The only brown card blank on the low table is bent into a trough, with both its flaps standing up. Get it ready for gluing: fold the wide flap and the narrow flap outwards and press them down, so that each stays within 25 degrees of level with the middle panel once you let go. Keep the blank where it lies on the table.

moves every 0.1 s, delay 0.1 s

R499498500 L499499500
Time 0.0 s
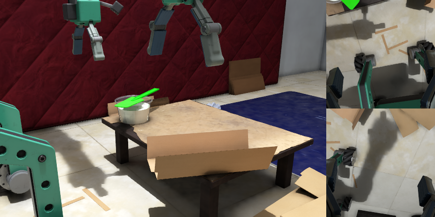C517 R500517369500600500557500418116e495378368 L447527451500600500558500418116e411409495

R499501500 L499501500
R499507500e501511500 L499507500e500511500
R500513500e500517500 L499514500e500517500
R499514500e500517499 L499515500e500518500
R499507500e501509497 L500507500
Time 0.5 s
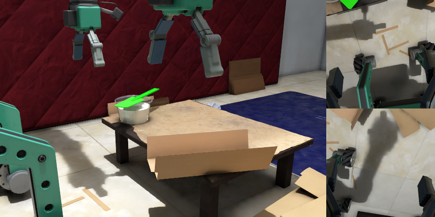C517 R500521369500600500557500418116e495381369 L447532451499600500558500418116e411413495

Re501504499
hold
hold
hold
hold
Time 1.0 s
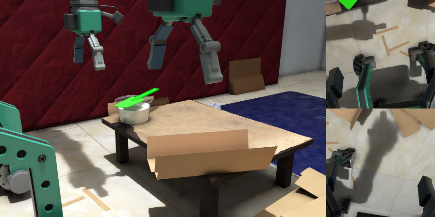C517 R500523369500600500557500418116e495383368 L447533451499600500558500418116e411415495

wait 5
R503505512501503497490
R506512525503506494472
R508519537504508492500
R510523543505510490460
R510527546506511489465
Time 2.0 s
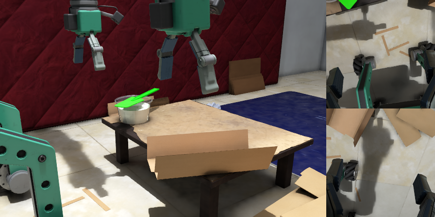C517 R503529380508600504550499413094e492389377 L447533451499600500558500418116e411415495

R510528546506512489478
R511529544506512489500
R511531544506511489500
R510533542507511489500
R510533539506511489500
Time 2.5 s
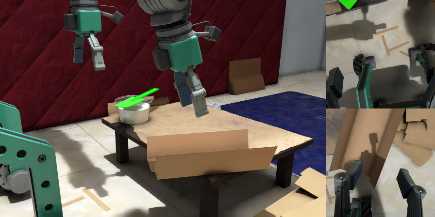C517 R508545403528596510531501405059e479407396 L447533451500600500558500418116e411415495

R508530533505510490500
R505524526504507492500e475538511
R503513514503504495500
hold
hold
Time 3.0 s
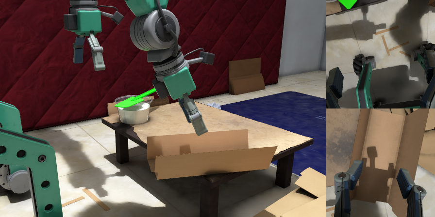C517 R511558416540591513518505402059e466427404 L447533451499600500558500418116e411415495

hold
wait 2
R500497499
hold
R499497499
hold
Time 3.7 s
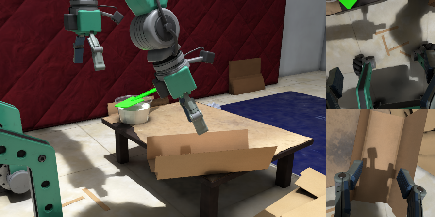C517 R511558416541590513518506402059e466427404 L447533451500600500558500418116e411415495

hold
hold
R509514502
R517530504
R516537503
R511531502
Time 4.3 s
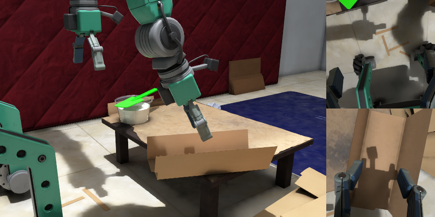C517 R515564417541590513518505402059e466434402 L447533451500600500558500418116e411415495

R505519501
Re500512493
Re505501495
Re507500495
Re507501495
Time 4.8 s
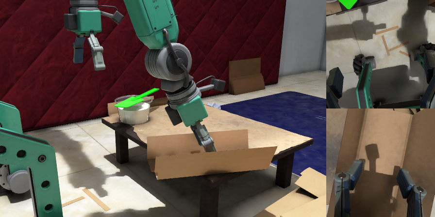C517 R518573418541590513518506402059e465445397 L447533451500600500558500418116e411415495

Re508500494
Re510500492
Re511500491
Re512501489
Re513501487
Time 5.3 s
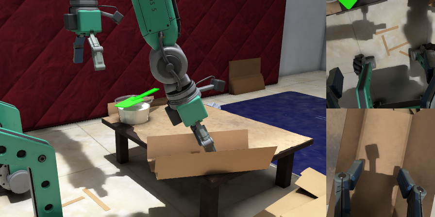C517 R518573418541590513518506402059e470444394 L447533451500600500558500418116e411415495

Re515502485
Re516503483
Re516504481
R499498499500500500540e515505479
R499501499500500500540e509509483
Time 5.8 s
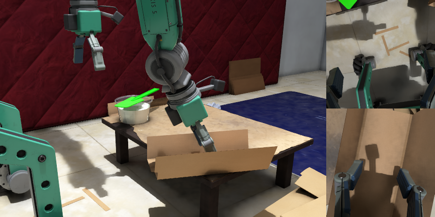C517 R518573418541590513518505402059e478444386 L447533451499600500558500418116e411415495

R499506500500500500540
R499508500500500500540
R499507500500499500540
R500505499500500500535
R500504500
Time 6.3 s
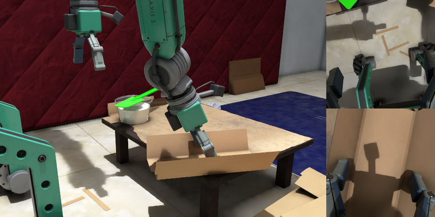C517 R518576418541591512519505402099e478449381 L447533451499600500558500418116e411415495

R499506499498500499500
R499509499497500499500
R499511500497500499500
R499512499497500499500
R499509499
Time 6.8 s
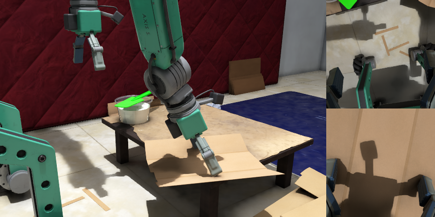C517 R518581418541591509518502402116e474456381 L447533451499600500558500418116e411415495

hold
hold
hold
R498501498
R498495498500500500500
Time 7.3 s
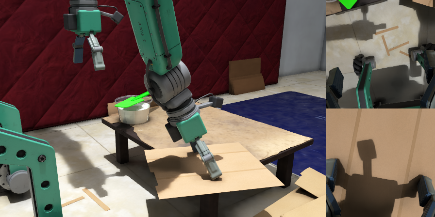C517 R518583418542591508519500402116e472460380 L447533451500600500558500418116e411415495

R497486498500500501500
R494470498499500502500
R490457497499500503500
R484452496499500504500
R479454495499501505500
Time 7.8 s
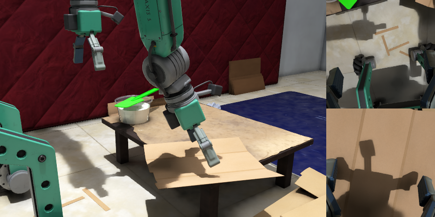C517 R516573418539592508519500402116e478445385 L447533451499600500558500418116e411415495

R475457494499501505500
R473460494499500504500
R473465494499500504500
R477472495499500503500
R486483496499500502500
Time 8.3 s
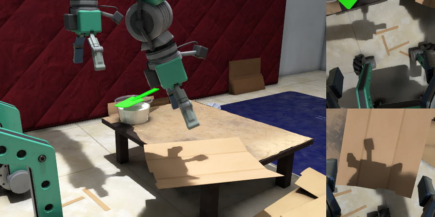C517 R504553415533594507519501402116e486420387 L447533451499600500558500418116e411415495

hold
hold
hold
R499498500
hold
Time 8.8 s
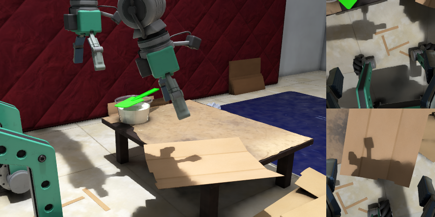C517 R500549414531595506519500402116e487416387 L447533451499600500558500418116e411415495

hold
hold
hold
hold
hold
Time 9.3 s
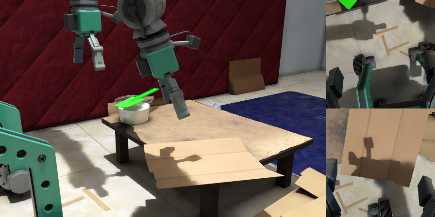C517 R500549414531595506519500402116e487416387 L447533451499600500558500418116e411415495

done
